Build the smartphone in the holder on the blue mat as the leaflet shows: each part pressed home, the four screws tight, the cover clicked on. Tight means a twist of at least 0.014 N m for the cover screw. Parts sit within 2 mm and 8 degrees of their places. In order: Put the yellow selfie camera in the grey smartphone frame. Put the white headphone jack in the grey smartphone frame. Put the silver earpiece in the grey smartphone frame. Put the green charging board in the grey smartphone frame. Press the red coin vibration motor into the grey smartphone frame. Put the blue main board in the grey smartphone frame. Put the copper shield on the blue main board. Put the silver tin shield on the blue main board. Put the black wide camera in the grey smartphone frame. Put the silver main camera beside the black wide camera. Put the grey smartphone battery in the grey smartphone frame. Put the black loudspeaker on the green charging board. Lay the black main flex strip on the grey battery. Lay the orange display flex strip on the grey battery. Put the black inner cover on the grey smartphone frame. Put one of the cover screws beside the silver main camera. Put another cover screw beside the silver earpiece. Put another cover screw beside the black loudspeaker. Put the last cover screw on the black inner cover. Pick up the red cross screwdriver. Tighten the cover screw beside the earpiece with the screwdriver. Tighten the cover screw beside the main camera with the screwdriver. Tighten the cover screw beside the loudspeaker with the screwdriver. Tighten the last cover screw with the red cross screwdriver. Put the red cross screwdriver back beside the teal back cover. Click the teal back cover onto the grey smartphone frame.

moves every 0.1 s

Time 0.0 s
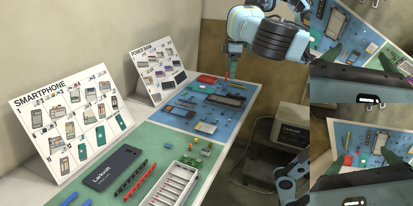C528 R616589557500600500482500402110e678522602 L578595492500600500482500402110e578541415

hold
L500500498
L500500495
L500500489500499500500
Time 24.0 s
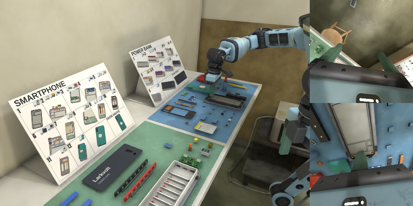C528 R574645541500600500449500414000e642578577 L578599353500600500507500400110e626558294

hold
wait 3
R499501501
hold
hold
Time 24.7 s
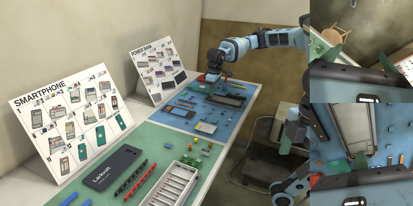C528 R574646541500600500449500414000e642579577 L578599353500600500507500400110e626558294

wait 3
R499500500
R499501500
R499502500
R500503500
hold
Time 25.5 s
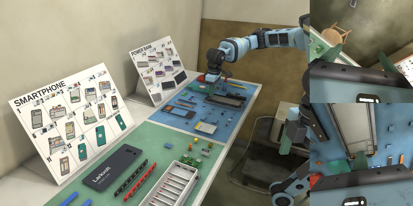C528 R574646541500600500449500414000e641579577 L578599353500600500507500400110e626558294

R500504500
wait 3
R500503500
R501502500
R501501500
R501500500
R501499500
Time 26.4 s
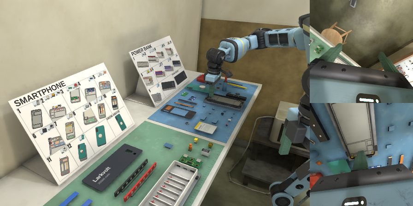C528 R574646541500600500449500414000e641579577 L578599353500600500507500400110e626558294

R501499500
R501498500500500500514
R500499500
hold
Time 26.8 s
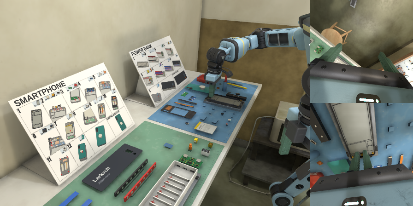C528 R574645541500600500449500414014e642578577 L578599353500600500507500400110e626558294

hold
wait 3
R501501499
R501502499
R500503500
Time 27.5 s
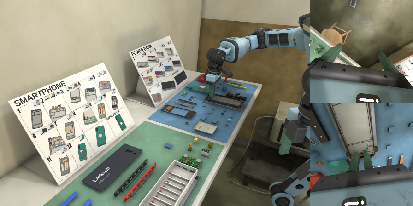C528 R574646541500600500449500414014e642579577 L578599353500600500507500400110e626558294

R500502500
hold
R500501500
hold
hold
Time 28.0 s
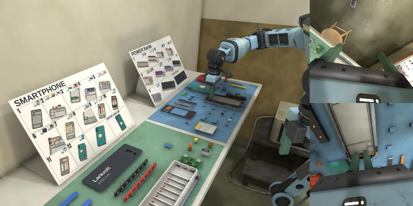C528 R574646541500600500449500414014e642579577 L578599353500600500507500400110e626558294

hold
R500500500500500500497
R500500500500500500508
hold
R500500500500500500497
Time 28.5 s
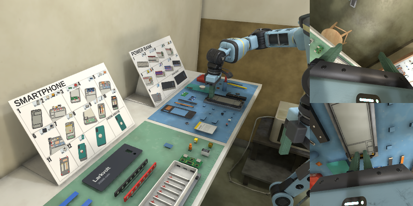C528 R574646541500600500449500414012e642579577 L578599353500600500507500400110e626558294

hold
R500500500500500500497
hold
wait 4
R500499500
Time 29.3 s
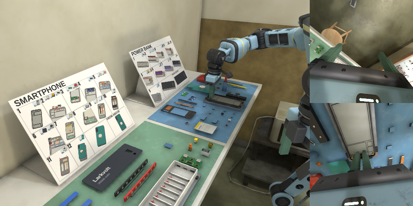C528 R574646541500600500449500414008e642579577 L578599353500600500507500400110e626558294

hold
R500498500
hold
hold
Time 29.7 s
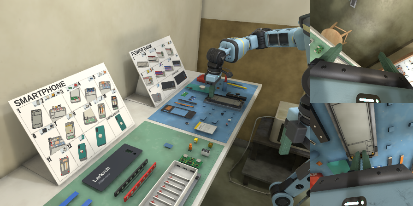C528 R574646541500600500449500414008e642579577 L578599353500600500507500400110e626558294

hold
R500499500500500500497
R500499500500500500497
R500498500500500500497
R500498500500500500497
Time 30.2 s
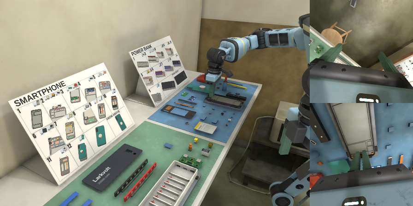C528 R574645541500600500449500414008e642578577 L578599353500600500507500400110e626558294

R500497500500500500497
R500498500500500500497
R500500500500500500497
R500502500500500500497
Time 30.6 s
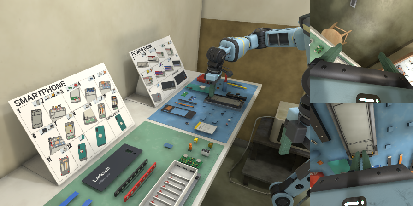C528 R574645541500600500449500414008e642578577 L578599353500600500507500400110e626558294

R500503500500500500497
R500503500500500500497
R500502500500500500497
R500501500500500500497
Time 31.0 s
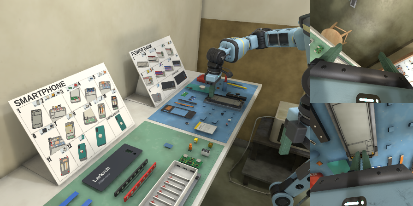C528 R574646541500600500449500414008e642579577 L578599353500600500507500400110e626558294

R500500500500500500497
R500500500500500500497
R500500500500500500497
R500500500500500500497
R500500500500500500497
R500500500500500500497
R500500500500500500497
R500501499500500500497
R500501499500500500497
R500502500500500500497
R500502500500500500497
